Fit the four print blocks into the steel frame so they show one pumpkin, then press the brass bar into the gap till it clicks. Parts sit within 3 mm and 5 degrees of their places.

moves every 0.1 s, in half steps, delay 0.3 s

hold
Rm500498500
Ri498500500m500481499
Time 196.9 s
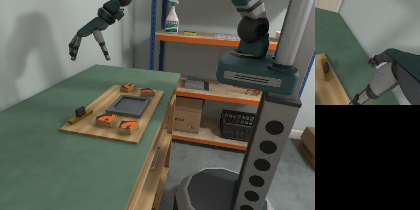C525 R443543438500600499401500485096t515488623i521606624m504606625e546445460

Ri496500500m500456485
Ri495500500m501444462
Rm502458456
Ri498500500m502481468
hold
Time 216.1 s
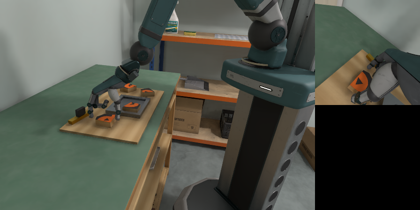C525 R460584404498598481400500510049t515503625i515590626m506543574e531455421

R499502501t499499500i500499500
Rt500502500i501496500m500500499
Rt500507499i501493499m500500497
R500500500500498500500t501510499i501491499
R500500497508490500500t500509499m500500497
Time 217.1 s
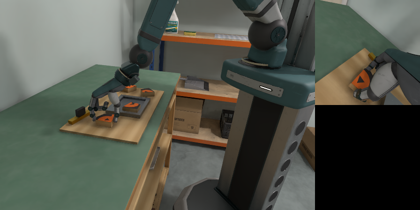C525 R460585404499599489400499499035t515512624i515580625m506544570e530456420

R504500493534450512500
R504502493532452513500m500500497
R506502494532454519500
R507504496532454522500
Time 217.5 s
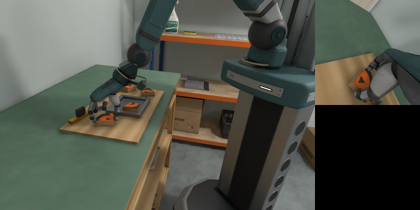C525 R460585403494599513407499464035t515512624i515580625m506544566e531455419

R507504496532456527500m500501498
R509504497531460529500
R507504499526468527500
R506502500521476524500t500508499i501491499
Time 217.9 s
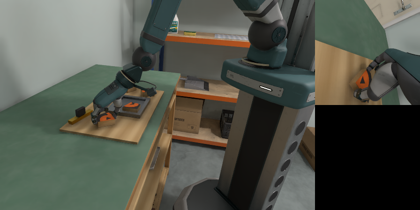C525 R461585403473591530424499434035t515512624i515579625m506544564e531456417

R504502499514484517500t500503500i500497500
R503500500508490511500t500499500i500501500m500500501
R500500500t500497500i500503500
R500500500501498501500t500495500i500505500
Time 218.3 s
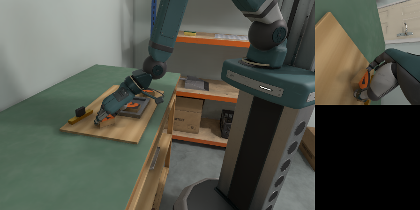C525 R461585403449578537441499419035t515512624i515579625m506545563e529458415

Rt500492500i500509500m500499505
Rt500495500i500507500m500500506
Rm500500506
R500496500m500500506
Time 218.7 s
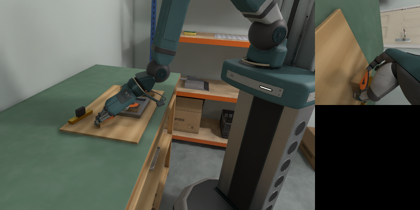C525 R461585403446575537443500418041t515508624i515584625m506545564e529459415

R499482501496504499500m500499505
R497468503487512498500
R494464506466530494500
R493472507445548486500i501500500
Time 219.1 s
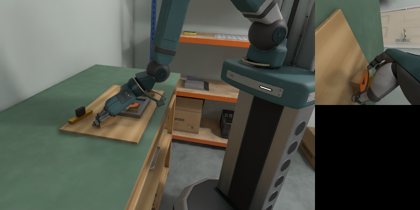C525 R461585403446575537443500418048t515504624i515589625m506544572e530457415

R493482510434558483500
R493488513431560486500
R494490514432560487500
R496494513432560487500
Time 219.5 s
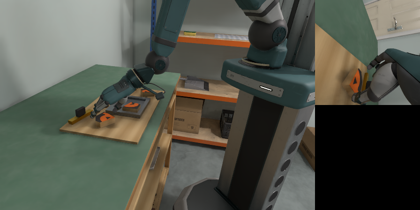C525 R461579403459588525424483437047t515504624i515589625m506543574e533453418

R496498513431560489500
R497502514431560489500
R498502516429560490500
R501504516432558490500
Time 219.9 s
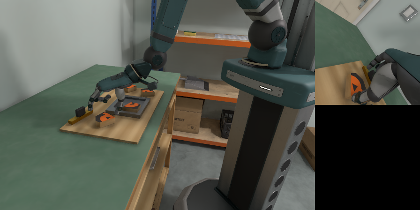C525 R460577404473596493405472488047t515504624i515589625m506543574e533453421

R500506514441550493500
R500508511453538495500
R501510507466528497500
R501510504477518497500
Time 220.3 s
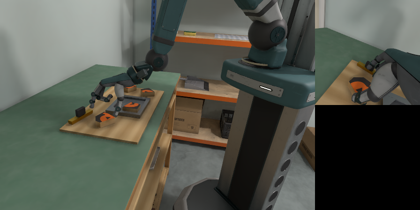C525 R460577406469586458409487539047t515504624i515589625m506543574e531455423

hold
R500502503497502500500
hold
hold
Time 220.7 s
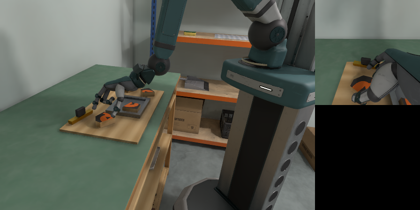C525 R460579406463576446418500557047t515504624i515589625m506543574e529457424

R499510501
R499522501500500500500
R499526501
R499522501t500506500i500494500
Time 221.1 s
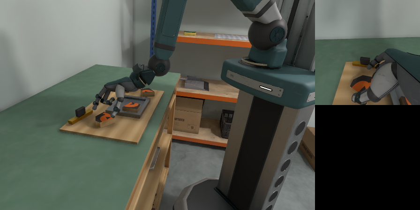C525 R460579407462576446418500557047t515504624i515589625m506543574e528458424

R500516500t500512500i500488500
R500510500t500512500i500488500
Rt500511500i500490500
Rt499500500i500499500
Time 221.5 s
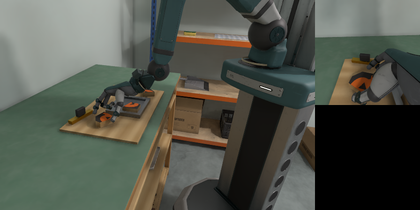C525 R459584407462576446418500557043t515507624i516586625m506543574e525461423

Rt500503500i500496500m500500498
Rt500507499i500492499m500500497
R500500500501498499500m500500497
R499500499509494494500t500512498i501488498m500500497
R497498497517486489500m500500497
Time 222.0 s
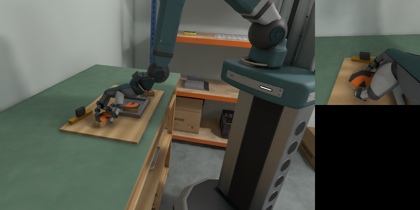C525 R459585407462576446418500557032t515514625i515578626m506543572e525462423

R496496496529476484500m500500497
R493496496536468482500m500500497
R494496494539462482500
R494496494538460485500t500511499m500500497
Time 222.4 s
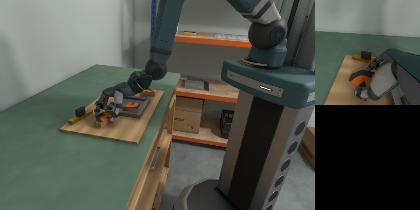C525 R459585407473584453413499549030t515515624i515577625m506543568e527459423

R496496493536458488500
R496498493534458492500
R497498491534456495500m500501498
R497500491533456499500
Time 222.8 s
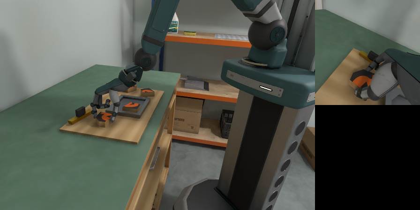C525 R459585407493596473402499522030t515516624i515577625m506543565e529456423

R500500494528460501500
R501496496523468500500
R503482500513482502500
R506468509504496501500
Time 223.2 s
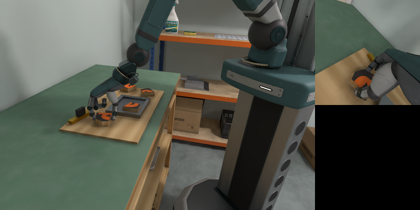C525 R459585406500600496400499491030t515516624i515577625m506544563e530456421

R515460538494514500500
R524460568490528498500
R532470585489534500500
R535482591487538501500
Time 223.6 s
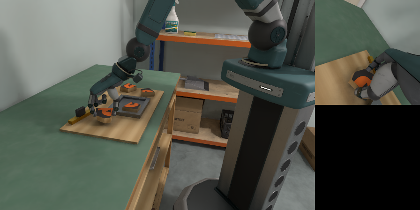C525 R460579409499600500401499487030t515516624i515577625m506544563e534452423

R538494594487540501500
R538500594487538501500
R533506580490532501500
R524510565492526500500
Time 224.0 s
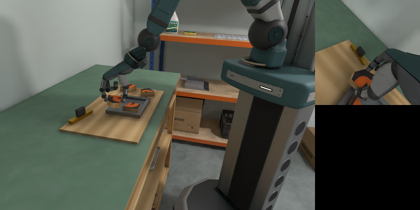C525 R468575427497600491401499514030t515516624i515577625m506544563e540446431

R516514546494518500500
R511516528497510500500
R504510513
R500504506500502500500
